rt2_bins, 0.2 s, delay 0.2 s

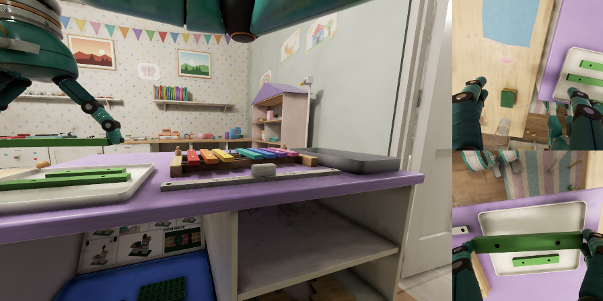R 474 123 865, 0 0 -100, 20 98 0, 126, tips 0 -90 136, 12 89 137, -12 89 137. L 560 368 943, 0 0 -100, 0 -100 0, 126, tips 0 75 145, 12 -74 147, -12 -74 147. Camera 171 -35 881, 92 -38 -13, -38 -93 0

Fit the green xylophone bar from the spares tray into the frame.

0 133 110 129 128 128 108 0 128 128 128 128 128 128 128 128 128 128 128 128 128 128 128 0 128 128 128 128 128 128 128 128 128
